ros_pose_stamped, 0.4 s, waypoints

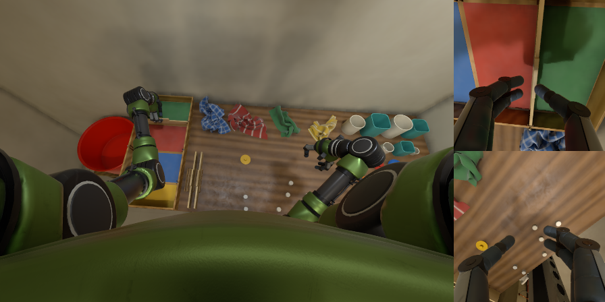R 329 -361 216, 0 0 -100, -71 -71 0, 45, tips 0 -32 146, 12 30 147, -12 30 147. L 607 356 106, -7 0 -100, 99 -11 -7, 16, tips 0 17 144, 12 -17 146, -12 -17 146. Base. Head 0 69. Camera 90 0 942, 36 0 -93, 0 -100 0
right_pose: {position: {x: 0.3293, y: -0.3609, z: 0.2161}, orientation: {x: -0.924, y: 0.382, z: 0.000, w: 0.000}}
right_gripper: {position: 0.0447}
right_thumb: {thumb_x: 0.0000, thumb_y: -0.0316, thumb_z: 0.1456}
right_index: {index_x: 0.0115, index_y: 0.0302, index_z: 0.1468}
right_middle: {middle_x: -0.0115, middle_y: 0.0302, middle_z: 0.1468}
left_pose: {position: {x: 0.6067, y: 0.3555, z: 0.1059}, orientation: {x: -0.743, y: -0.668, z: 0.025, w: 0.026}}
left_gripper: {position: 0.0163}
left_thumb: {thumb_x: 0.0000, thumb_y: 0.0166, thumb_z: 0.1441}
left_index: {index_x: 0.0115, index_y: -0.0169, index_z: 0.1458}
left_middle: {middle_x: -0.0115, middle_y: -0.0168, middle_z: 0.1459}
base: {forward: 0.0000, left: 0.0000, turn_left: 0.000}
head: {pan: 0.000, tilt: 1.200}

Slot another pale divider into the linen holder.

right_pose: {position: {x: 0.3292, y: -0.3610, z: 0.2161}, orientation: {x: -0.924, y: 0.382, z: -0.001, w: 0.000}}
right_gripper: {position: 0.0451}
right_thumb: {thumb_x: 0.0000, thumb_y: -0.0319, thumb_z: 0.1456}
right_index: {index_x: 0.0115, index_y: 0.0300, index_z: 0.1467}
right_middle: {middle_x: -0.0115, middle_y: 0.0300, middle_z: 0.1467}
left_pose: {position: {x: 0.4975, y: 0.2955, z: 0.1306}, orientation: {x: -0.878, y: -0.479, z: 0.008, w: 0.007}}
left_gripper: {position: 0.0201}
left_thumb: {thumb_x: 0.0000, thumb_y: 0.0196, thumb_z: 0.1461}
left_index: {index_x: 0.0115, index_y: -0.0179, index_z: 0.1468}
left_middle: {middle_x: -0.0115, middle_y: -0.0178, middle_z: 0.1469}
base: {forward: 0.0001, left: 0.0000, turn_left: 0.000}
head: {pan: 0.000, tilt: 1.199}
